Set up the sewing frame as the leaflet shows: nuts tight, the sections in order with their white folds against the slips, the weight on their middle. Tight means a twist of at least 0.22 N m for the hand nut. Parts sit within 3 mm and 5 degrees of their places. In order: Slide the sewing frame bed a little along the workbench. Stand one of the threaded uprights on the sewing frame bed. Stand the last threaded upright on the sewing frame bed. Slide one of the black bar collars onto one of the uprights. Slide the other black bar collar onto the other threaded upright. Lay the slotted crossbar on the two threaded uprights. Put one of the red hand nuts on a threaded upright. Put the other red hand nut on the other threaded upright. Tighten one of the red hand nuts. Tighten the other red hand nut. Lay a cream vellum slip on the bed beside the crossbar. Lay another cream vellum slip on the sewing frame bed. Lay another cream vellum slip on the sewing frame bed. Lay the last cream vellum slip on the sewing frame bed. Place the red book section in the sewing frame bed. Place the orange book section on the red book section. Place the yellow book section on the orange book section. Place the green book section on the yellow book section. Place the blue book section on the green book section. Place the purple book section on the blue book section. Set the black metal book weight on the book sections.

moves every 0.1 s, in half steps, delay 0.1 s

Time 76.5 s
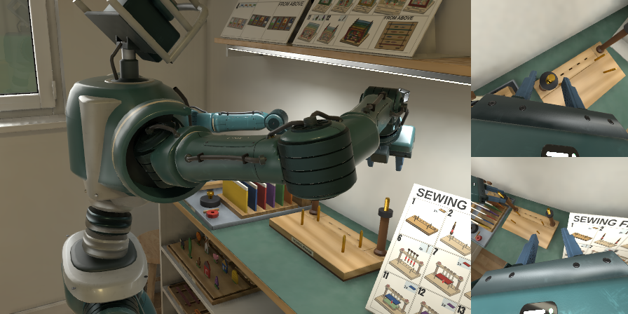C517 R582574480532571563589499455047e526541381 L567616575562576483473500404050e461583606

L490486507
L479488514499496502500
L462490534499490504500e463484522
L445492553499484504500e446480529
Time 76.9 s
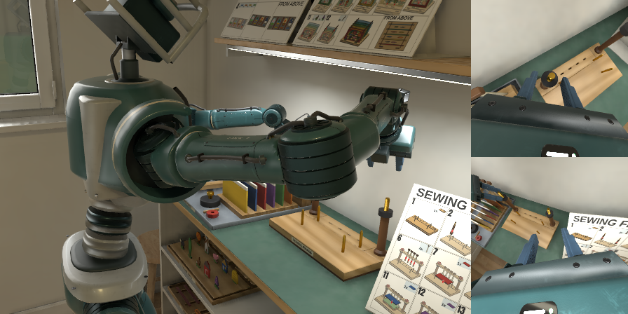C517 R582574480532571563589499455047e526541381 L564613576562576484474500403046e459581607

L434494568499480504500
L427498573500478507500
L425502576500478507500
L427504577500476507500
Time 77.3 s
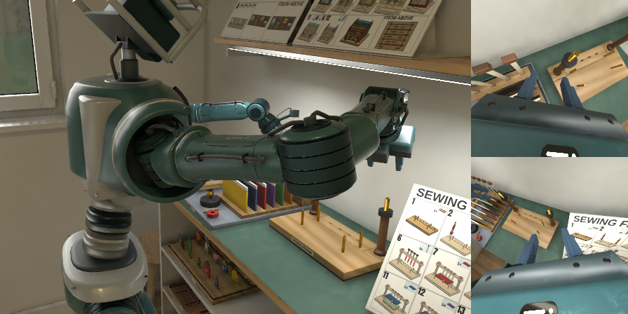C517 R582574480532571563589499455047e526541381 L550611590561579492488499401046e445577613

L425508576500476507500
L425512576498476509500
L425518576498478509500
L426522575500478507500
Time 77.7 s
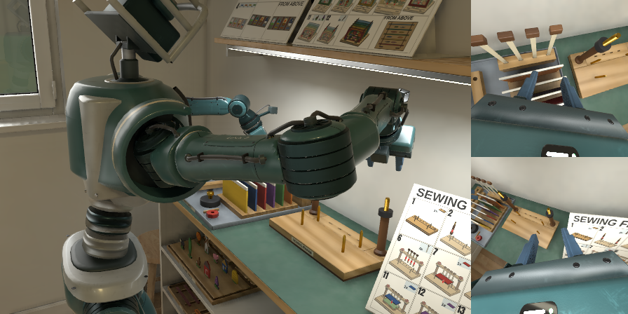C517 R582574480532571563589499455047e526541381 L534613606557582502507498400046e428573616

L426528572500478507500
L427534573500478507500
L429538571500478507500
L430540570498478506500
